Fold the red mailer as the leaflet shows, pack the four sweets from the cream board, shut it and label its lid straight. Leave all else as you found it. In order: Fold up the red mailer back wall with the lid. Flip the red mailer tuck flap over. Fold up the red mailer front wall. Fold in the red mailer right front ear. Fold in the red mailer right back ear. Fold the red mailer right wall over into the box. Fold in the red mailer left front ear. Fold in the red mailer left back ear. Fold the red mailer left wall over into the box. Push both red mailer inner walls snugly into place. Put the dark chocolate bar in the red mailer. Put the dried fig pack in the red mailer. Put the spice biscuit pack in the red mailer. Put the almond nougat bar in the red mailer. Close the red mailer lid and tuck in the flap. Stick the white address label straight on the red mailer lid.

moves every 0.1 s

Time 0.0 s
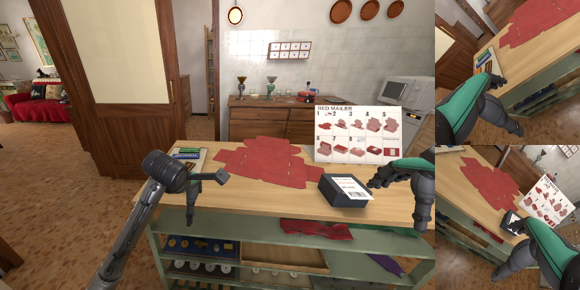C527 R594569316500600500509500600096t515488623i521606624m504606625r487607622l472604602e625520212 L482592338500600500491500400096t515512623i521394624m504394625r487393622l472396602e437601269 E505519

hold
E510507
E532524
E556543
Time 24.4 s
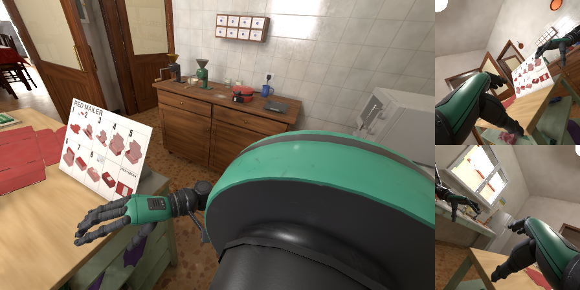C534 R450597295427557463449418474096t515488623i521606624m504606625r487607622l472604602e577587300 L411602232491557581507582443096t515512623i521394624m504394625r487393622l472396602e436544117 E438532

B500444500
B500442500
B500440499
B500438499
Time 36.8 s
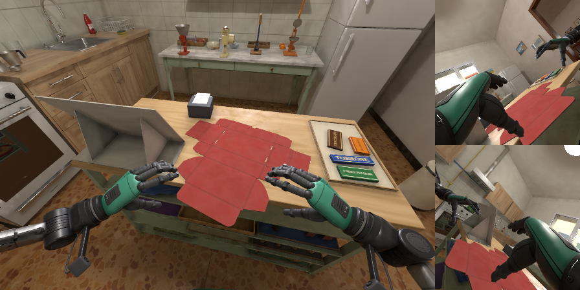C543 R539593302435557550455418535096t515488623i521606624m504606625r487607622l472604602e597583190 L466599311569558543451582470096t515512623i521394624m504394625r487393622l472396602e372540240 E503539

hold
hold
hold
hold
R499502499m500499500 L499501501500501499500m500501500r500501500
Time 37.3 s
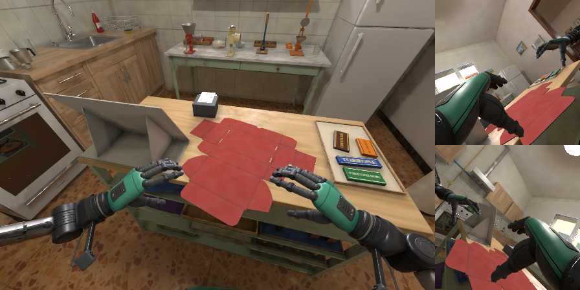C543 R540593302436557551456418536096t515488623i521606624m504606625r487607622l472604602e597583189 L467599312570558542451582470096t515512623i521394624m504394625r487393622l472396602e372540242 E504539

R492511495503502503500t500506501i500494501m500494500r500494500l500496502 L495509507502507495500t500494501i500506501m500506500r500506500l500504502
R484523490506504507500t500511501i500489501m500488500r500488500l500491504 L489519513504513490500t500489501i500511501m500512500r500512500l500509504
R476533486509506509500t500511501i500488501m500488500r500488500 L485528517504518487500t500488501i500512501m500512500r500512500
R472538484510507510500t500512500i500488500m500488500r500488500e437516483 L485532518504520486500t500488500i500512500m500512500r500512500l500504502
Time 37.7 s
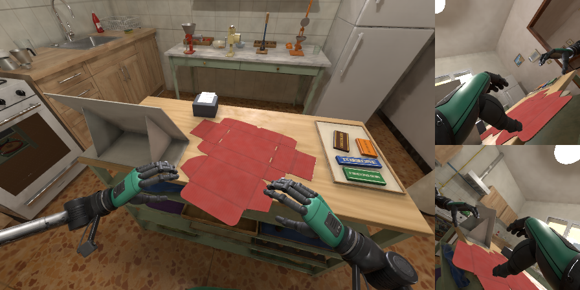C543 R534602298435547559464412531082t515498624i521595626m504595625r488596622l472597606e581589183 L464605316583546532458589482082t515502624i521405626m504405625r488404622l472403606e376558242 E504539

R471538484510506511500t500512500i500489500m500488500r500488500l501495503e447511490 L487534518504521486500t500488500i500511500m500512500r500512500l501506503
R473538485509506511500t500512500i500489500m500488500r500488500l501490503e461508498 L490534517504520487500t500488500i500511500m500512500r500512500l501510503
R478539492507505508500t500504500i500499500m500499500r500494500l500490503e470510507 L498535513502515491500t500496500i500501500m500501500r500505500l500510502
R482539499505503505500t501516499i500493500m500497500r500496500l500491501e477513515 L505536508501508495500t501484499i500507500m500503500r500504500l500509501
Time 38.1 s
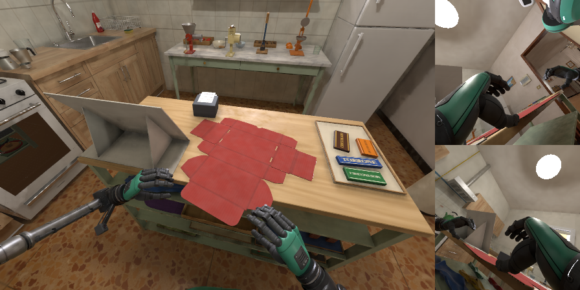C543 R523618293435529571481404521057t515511624i521583626m504583625r488582622l473587609e562593181 L460619322596528509472596497057t515489624i521417626m504417625r488418622l473414609e394581255 E504539

R483531508t500502500i500497500m500497500r500498500l500497500 L514528504501503498500t500498500i500503500m500503500l500502500
R483522515t500507499i500495499l500497500 L522517502t500492499i500506499l500502500
R483512519t499496500i500500499l500499500 L526508502t499504500i500501500
R483504519m500499500 L526503502i500499500m500501500
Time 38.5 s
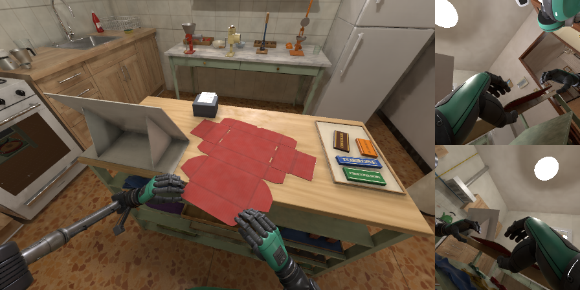C543 R516628298435525572483403519047t515518624i521578625m504580625r488580622l472582609e556599190 L469628323596526506474597498046t515482624i521422625m504420625r488420622l472418609e404588261 E504539

R483500519i500501501 L524500502
R485500517 L521499502
R490500511 L514499501
hold
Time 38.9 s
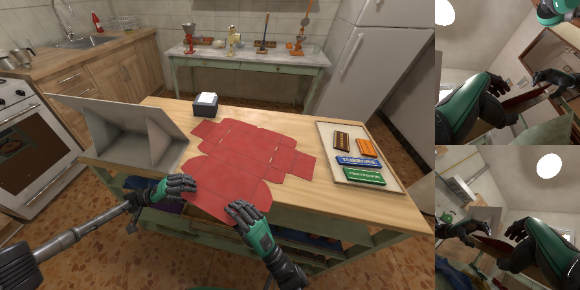C543 R509628305435526571483403519050t515514624i521580626m504580625r488580622l472582609e553602196 L478628324596526506474597498050t515485624i521420625m504420625r488420622l472418609e406589261 E504539

hold
hold
hold
hold
Rt500505500i500495500m500495500r500495500l500496500 Lt500496500i500505500m500505500r500505500l500504500
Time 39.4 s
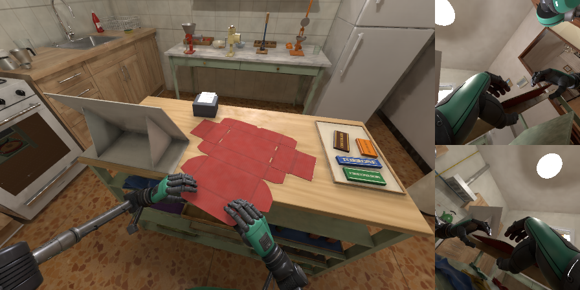C543 R509628305435526571483403519050t515514624i521579626m504579625r488580622l472582609e553602196 L478628324596526507474597498050t515485624i521421625m504421625r488420622l472418609e406589261 E504539

Lt500495500l500505500
Rt500505500i500494499m500495500r500495500l500496500 Li500505500m500505500r500505500l500505500
Rt500504500i500493499m500495500r500495500l500496500 Lt500496500i500505500m500505500r500505500l500505500
Rt500504500i500494500m500495500r500495500l500496500 Lt500496500i500505500m500505500r500505500l500505500
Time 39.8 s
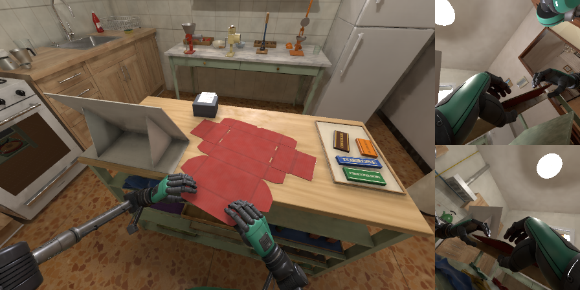C543 R509628305435526571483403519036t515520624i521571625m504572625r488573622l472576609e553602196 L478628324596526507474597498037t515480624i521428625m504428625r488427622l472425609e406589261 E504539

Rm500495500r500495500l500496500 Li500505500m500505500r500505500l500505500
Rt500504500i500496500m500495500r500495500l500495500 Lt500496500i500505500m500505500r500505500l500505500
Rt500504500i500494500m500495500r500495500l500495500 Lt500496500i500505500m500505500r500505500l500505500
Rt500504500m500495500r500495500l500495500 Lt500496500i500505500m500505500r500505500l500505500
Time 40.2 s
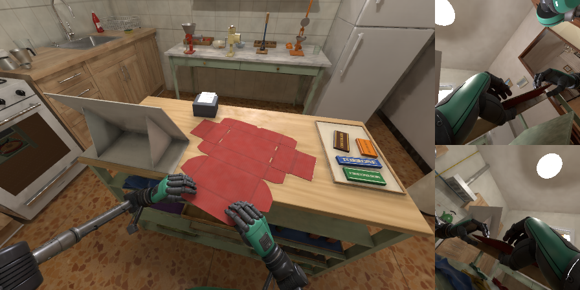C543 R509628305435526571483403519025t515525624i521565626m504566625r488567622l472570609e553602196 L478628324596526507474597498026t515475624i521434625m504434625r488433622l472431609e406589261 E504539

Rt500504500i500495500m500495500r500495500l500495500 Lt500496500i500505500m500505500r500505500l500505500
Rt500504500i500494500m500495500r500495500l500495500 Lt500496500i500505500m500505500r500505500l500505500
Rt500504500i500494500m500495500r500495500l500495500 Lt500496500i500506500m500505500r500505500l500505500
Rt500505500i500494500m500495500r500495500l500494500 Lt500495500i500506500m500505500r500505500l500505500
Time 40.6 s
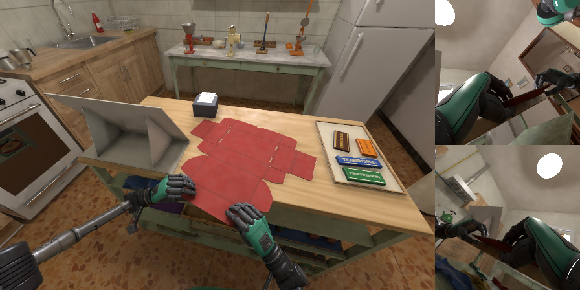C543 R509628305435526571483403519014t515530624i521558626m504560626r488560622l472564609e553602196 L478628324596526507474597498015t515471624i521441626m504440626r488440622l472438609e406589261 E504539

Rt500505500i500494500m500495500r500495500l500494500 Lt500495500i500506500m500505500r500505500l500505500
Rt500505500i500494500m500495500r500494500l501494500 Lt500495500i500506500m500505500r500505500l500505500
Rt500505500i500499499m500494500r500494500l501494500 Lt500495500i500506500m500506500r500505500l501506500
Rt500505500i500500499m500495500r500495500l500494500 Lt500495500m500505500r500505500l501505500
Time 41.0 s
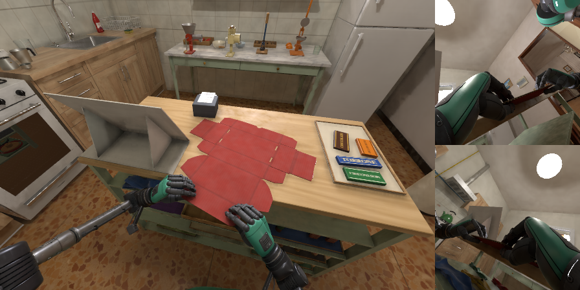C543 R509628305435526572483403519003t515536624i521554626m504554626r488553622l473556610e553602196 L478628324596526507474597498003t515465625i521447626m504447626r488446622l472445609e406589261 E504539

Rt500505500m500499499 Lt500495500
Rt500501500i500499500m500498499l500497500 Lt500495498i500505498r500506500l500506500
R500500501t500508497i500496499m500496498r500497499l500496500 Lt501489496i499508497m500503498
Rt501513494i499492497m500494497r500496498 Lt502483494i499511496m500505497r500503498
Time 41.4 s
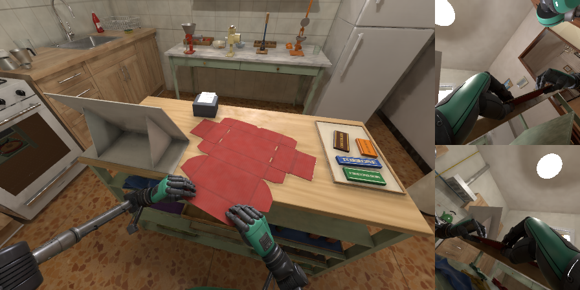C543 R509628306435526572483403519000t515538624i521553625m504553626r487552622l472551610e553602196 L478627324596526507474597499000t515464624i521449626m504448626r487450623l472451610e406589261 E504539

Rt502517494i499491497m500493497 Lt502483493i499510496r501505498
Rr501496498 Lt502482494i499511496m500505498r501504498
hold
hold
Lm501505497
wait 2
R503500499 L503500498
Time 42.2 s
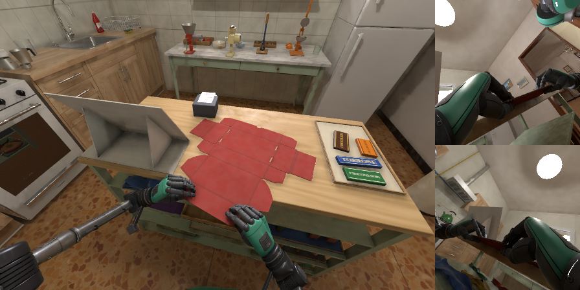C543 R510628306435526572483403519000t515538624i520552625m503553626r487552622l472549610e553602196 L478627324596526507474597499000t515463624i521450626m504449625r487450622l472451609e406589261 E504539

R507499497500499500500 L507499495499499500500
R513499493500498500500e513498496 L512499490500498500500
R518499490500497500500 L516500485500497500500
R521500486499496501500 L519500480500496501500
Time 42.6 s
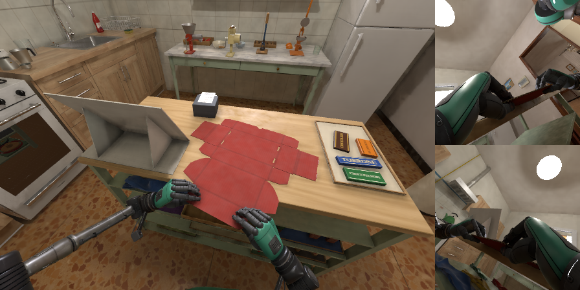C543 R516627302433526569482403518000t515538624i520552625m503552626r488551622l472549610e557601194 L483627319596526510475597498000t515463625i521450626m504449625r487450622l472451609e405590257 E504539

R523500483499495501500 L520500476500495501500
R523500481500494500500t501516494r500498499 L519500473500494500500
R522500480500494500500 L518500471500494500500
R519501479500494500500 L516500469500494500500t501482493i499510496m500503499
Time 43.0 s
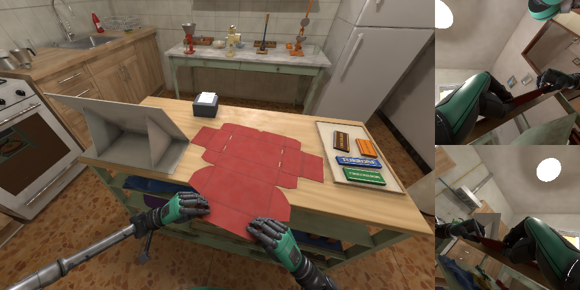C543 R525628294427526563481403517000t515538624i520552625m503552626r487551621l472549610e565599191 L491627308595526518474596496000t516463625i521450626m504450625r487451622l472451609e401591248 E504539

R517501478500494500500e519493492 L513500468500493500500
R515500477500493500500 L511500468500493500500
R513500477500493500500 L510500468500494500500
R512500478499494500500 L509500469500495500500
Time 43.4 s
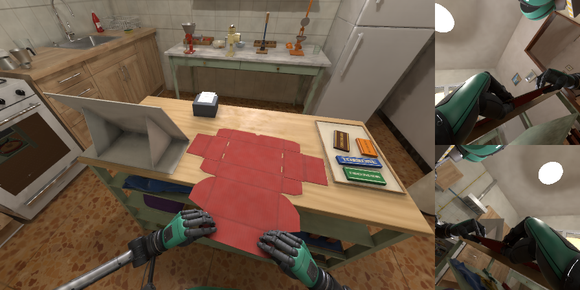C543 R531627283421526556479403515000t515538624i520552625m503552626r487551621l472549610e572595187 L496627294593526527475596493000t516464625i521451625m504450625r487451622l472451609e397590236 E504539

R511500479499495500500 L508501471500495500500
R509500480500495500500 L507500474500496500500
R507500482500496500500 L506500476500496500500
R505500485 L504500480
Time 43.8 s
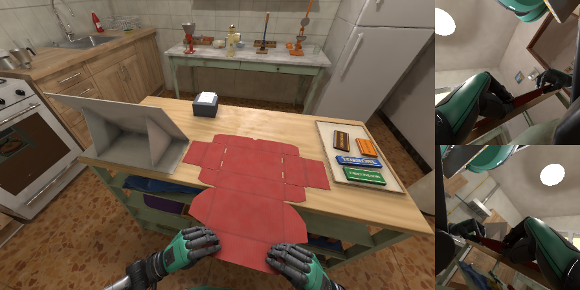C543 R534628275418526551478403514000t515538624i520552625m503552626r487551621l472549610e575592184 L499627283591526533475596491000t515464625i521451625m504450625r488451622l472451609e397589227 E504539

R502500487500498500500 L501499484500499500500
R500500491 L499500490
R499500494 L499500494
hold
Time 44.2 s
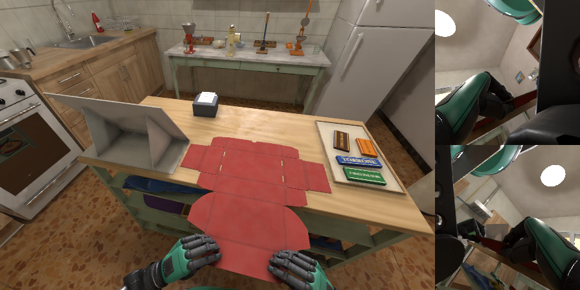C543 R534627271417526550478403513000t515538624i520552625m503552626r487551621l472549610e575591182 L499627279590526534475597491000t516464625i521451625m504450625r488452621l472451609e396588224 E504539

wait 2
Rt500508497i500496498m501497499r500499500 Lt500490497i499504499m500501500r500501500
Rt499500500i500499500m500499500r500500501 Lt500499500i500499500m500500501r500500501
Rt500499500i500501500m500501500r500501500l500501500 Lt500501500m500499500r500499500l500499500
Rt500499500i500502500m500502500r500502500l500502500 Lt500501500i500498501m500498500r500498499l500498500
Rt500499500i500503500m500503500r500503499l500503500 Lt500501499i500497501m500497499r500497499l500497500
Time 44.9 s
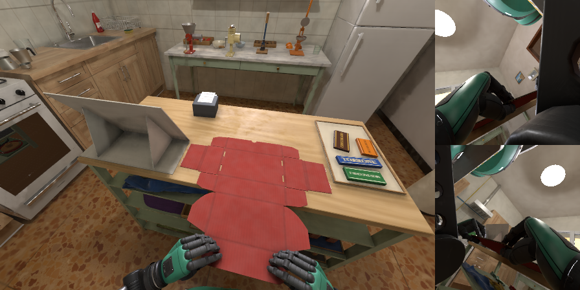C543 R534628271417526550478403513003t515535625i521554625m504554626r487552622l472551609e575591182 L499627279590526534475597491003t515467625i521450625m504449625r488450621l473450609e396588224 E504539

Rt500498500i500503500m500503500r500504500l500504500 Lt500501499i500496501m500496500r500496500l500496500
Rt500492499i500509500m500510499r500508500l500510500 Lt500507499i500486500m500490500r500489500l499490500
Rt500488499i500514500m500513499r500513500l499518500 Lt500512500i500482500m500486500r500484501l499485500
Rt500484500i500517500m500517500r500517500l500520500 Lt500515500i500480499m500486500r500481500l500480500
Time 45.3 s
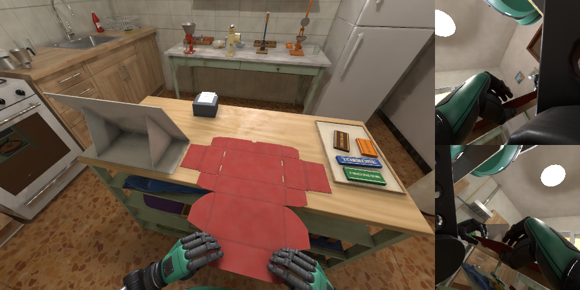C543 R534627271417526550478403513024t515526624i521565625m504565625r487563621l471565610e575590182 L499627279590526534475596491025t515476624i521436626m504436625r487436622l472437609e396588224 E504539

Rt500484500i500517500m500516500r500518500l500516500 Lt500516500i500481499m500484500r500482500l500481500
Rt500490500m500511500l501513500 Lt500510500m500487501l501487500
Rt500496500r500507500 Lt500504500i500494500m500491500r500493500l501491500
Lt500499500
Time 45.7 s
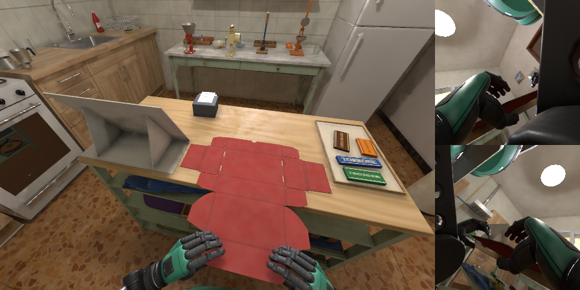C543 R534628271417526550478403513050t515514624i521579625m503579625r487579621l472581610e575590182 L499627279590526534475596491051t515487624i521421625m504421625r487421621l473419610e396588224 E504539

hold
hold
hold
R505500496e505497499 L497500499
R515500490e509493497 L492500497
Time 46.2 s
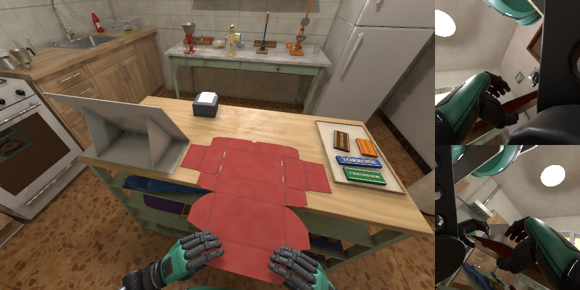C543 R536628270417526550478403513050t515514624i521579625m503579625r487579621l472582610e576590181 L498627279590526534475596491050t515486624i521421626m504421625r487421621l473418610e396588224 E504539

R525499485e510491494 L487500495500499500500
R531498481e508490492 L484501494
R528488482498499497500e502486485 L482501494
R520469488495499492500e495478475 L482501494
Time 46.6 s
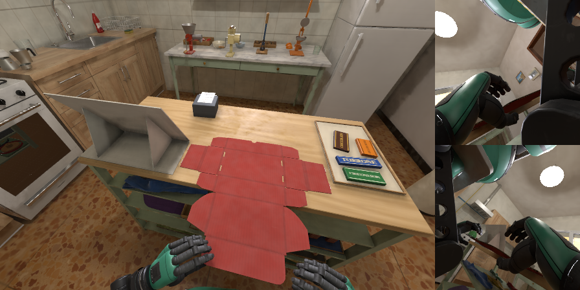C543 R548624263418530549474405515050t515514624i521579625m503579625r487579621l472582610e579585177 L490628277590526534475596491050t515486624i521421626m504421625r487421621l473418610e392585223 E504539

R513453494493500489500e486475470 L482502495499500500500
R508446498492500487500e479478473 L480505498498500501500
R509455511492499486500e490490488 L482509503498501502500
R512474532494498486500 L486515509497501504500
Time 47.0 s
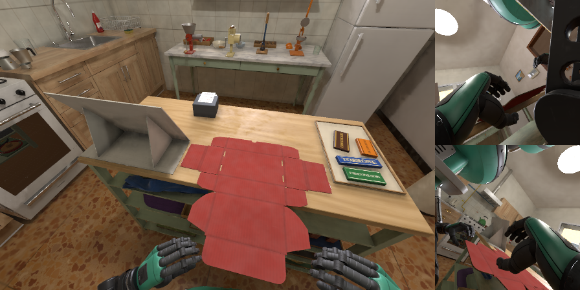C543 R553605265426551543455414526050t515514624i521579625m503579625r487579621l472582610e574577168 L483631277590529533473596489050t515486624i521421626m504421625r487421621l473418610e390581223 E504539

R515490548496496488500 L490519514496501506500
R516499553497496489500 L492520516495502506500
R515503553497497489500e542515546 L492520517495502506500
R514504553497497489500e542509550 L492520517495502507500
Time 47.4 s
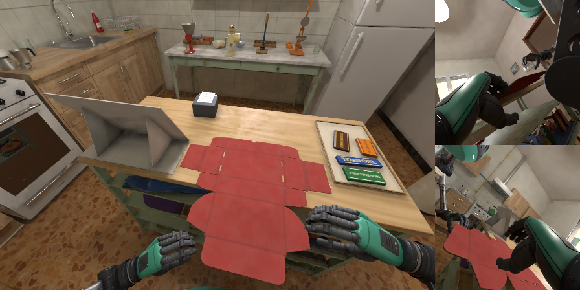C543 R559606287433565535440424527050t515514624i521579625m503579625r487579621l472582610e590584183 L479640283588539528464592483050t515486624i521421626m504421625r487421621l473418610e390583227 E504539

R514505553497497489500e539505554 L492520516495502507500
R514506553497497489500e534502556 L491520515495502506500
R514506553497497489500e529498557 L491520516495502506500
R515506553497496489500e523495559 L492520516495502507500
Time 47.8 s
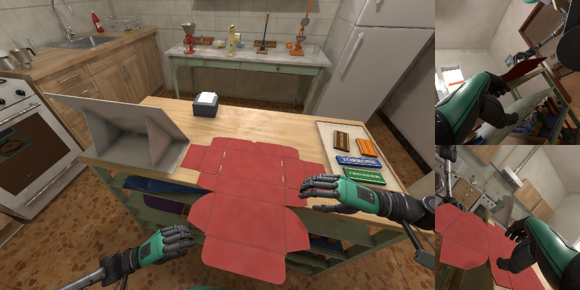C543 R565608309442577528428436526050t515514624i521579625m503579625r487579621l472582610e605585207 L475649290584549522456587478050t515486624i521421626m504421625r487421621l473418610e391585232 E504539

R515505553497496489500e517494559 L492520517495502507500
R514505552497497489500e510494559 L492521516495502507500
R513505552497497489500e502494559 L491521516495502506500
R513506552498496489500e495492560 L491520516496502506500
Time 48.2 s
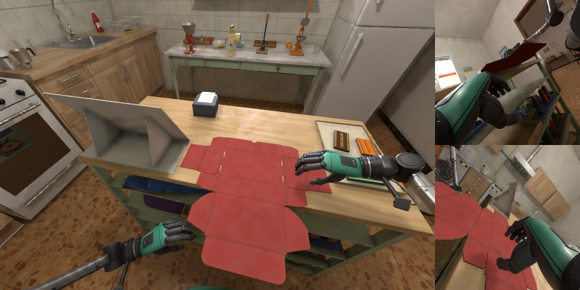C543 R571611331453586521417449524050t515514624i521579625m503579625r487579621l472582610e610582233 L471658297580558516447581473050t515486624i521421626m504421625r487421621l473418610e394587239 E504539

R513507552498496489500 L492519516496502506500
R513507551497497489500 L493518514496502506500
R511505545498497490500 L494514512496502505500
R509504534499498492500 L496510509497501504500
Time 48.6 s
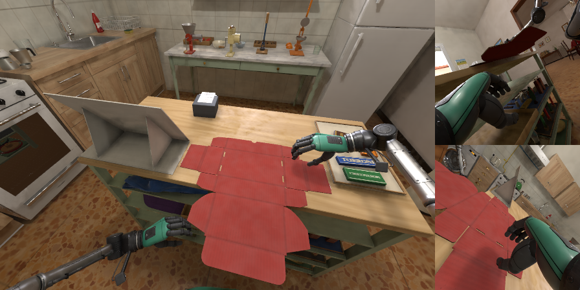C543 R577614351465592515410462521050t515514624i521579625m503579625r487579621l472582610e604577258 L469666302576564510441575470050t515486624i521421626m504421625r487421621l473418610e398589245 E504539

R505502520499499495500 L498506505
R502500508500499497500 L499502501
L499500500500500501500
R500500500
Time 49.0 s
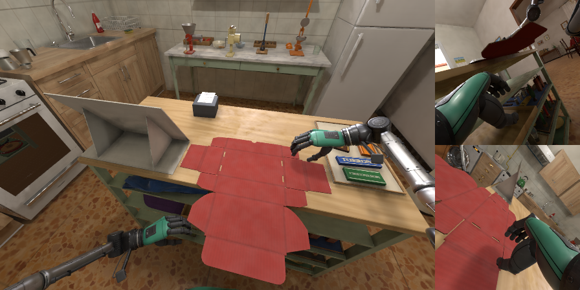C543 R578614355468594514408466521050t515514624i521579625m503579625r487579621l472582610e601574266 L468667303575566509439573470050t515486624i521421626m504421625r487421621l473418610e399590246 E504539

hold
hold
Lt504498501i500496500m500499500
Lt529483498i501481498m500488502r500495501
Lt550460486i503457489m500462500r499481500l497491498
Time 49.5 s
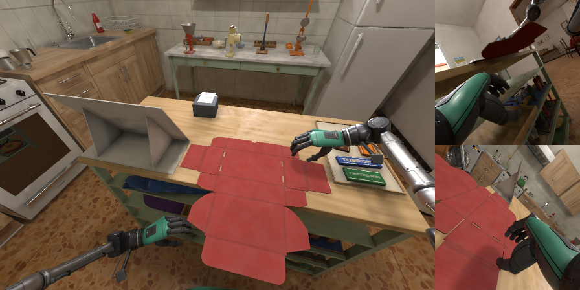C543 R578614355468594515408466521050t515514624i521579625m503579625r487579621l472582610e601574265 L468667303575566509439573470052t534477625i522408625m504413627r487417622l473418610e399589246 E504539

Lt548441468i505449478m500442488r497458493l492478492
Lt518433456i504462477m501445477r496447480l490469484
Lt490447462i503480484m501467479r496458477l491472481
Lt485470478i501491491m501486488
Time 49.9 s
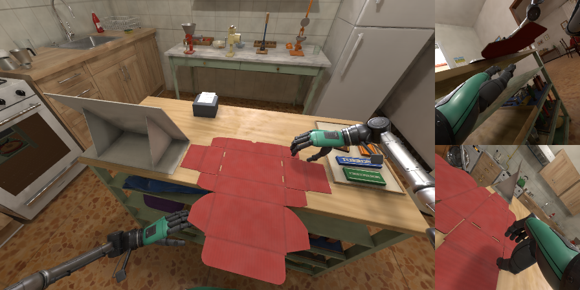C543 R578614355468594515408466521050t515514624i521579625m503579625r487579621l472582610e601574265 L468667303575566509439573470032t564403578i526360601m504350606r483360602l462383592e399589246 E504539

Lt489489492i501495495m500494494r499492492
Lt494497500l499496495
Rt505502501i501504500m501501500 Lt496499501
Rt530517498i502519498m500513502r500505501l500501499 Lt498499500
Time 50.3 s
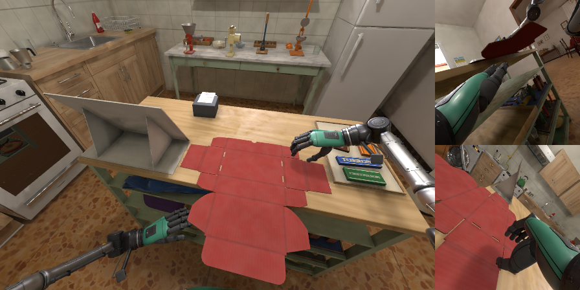C543 R578614355468594515408466521050t519516625i521582625m504580625r487580621l472582610e601574265 L468667303575566509439573470030t556396575i527357597m504346602r482356598l460378585e399589246 E504539

Rt550539486i503540491m500539500r499520500l497509498
Rt547559468i505553477m500558488r497542493l493522492
Rt518567456i504541475m501554477r496553480l490531484
Rt490553463i503522482m501533479r497541477l492527482
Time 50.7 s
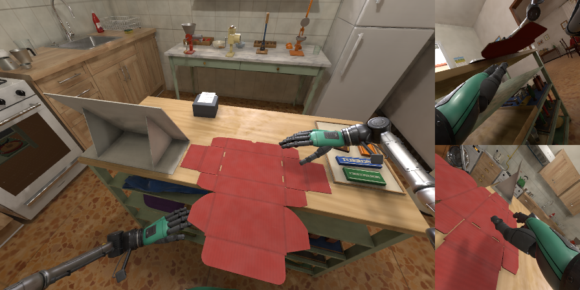C543 R578614355468594515408466521042t573584587i526638602m504644611r484631610l464609598e601574265 L468667303575566509439573470029t555396574i527357597m504346602r482356598l460377585e399589246 E504539

Rt484529479i501508492r498521484l495517486
Rt490510493i500503496m500506494r499508493
Rt495504498r500503497l499505495
Le498497505
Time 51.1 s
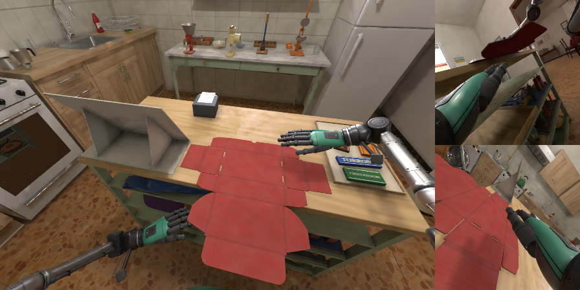C543 R578614355468594515408466521030t557603574i526643597m504653602r482644598l460622586e601574265 L468667303575566509439573470029t555396574i527357597m504346602r482356598l460377585e399589246 E504539

Rt497501501 Le496493511
Rt499500500 L500499500e495491515
Rt501500500 Le496491516
Rt500500499 L500500500e497492516
